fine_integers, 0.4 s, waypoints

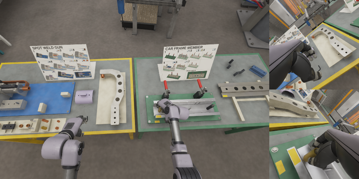R 502 -188 91, 2 0 -100, 84 54 2, 19, tips 15 28 125, 22 62 125, 5 61 125, -12 42 57, -28 39 52. L 341 281 262, 0 0 -100, -100 0 0, 44, tips 15 -17 124, 23 -76 125, 5 -76 125, -11 -40 66, -27 -37 59. Base. Head 0 64. Camera 222 0 985, 44 0 -90, 0 -100 0
50152,-18763,9064,14913,27468,209,1901,1498,2767,12467,2179,6208,12539,500,6128,12509,-1164,4179,5746,-2755,3932,5202,34099,28086,26196,22177,-22231,73,4366,1471,-1743,12438,2313,-7627,12549,500,-7590,12497,-1132,-4019,6579,-2701,-3742,5937,0,0,0,-9,11160

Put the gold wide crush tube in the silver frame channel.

50170,-18756,9092,14916,27482,203,2295,1493,2544,12480,2191,6443,12560,500,6364,12546,-1153,4183,5738,-2714,3863,5256,34108,28088,26215,22178,-22232,74,4382,1477,-1706,12474,2309,-7631,12547,500,-7573,12493,-1136,-4017,6589,-2730,-3757,5921,21,-28,0,16,11163
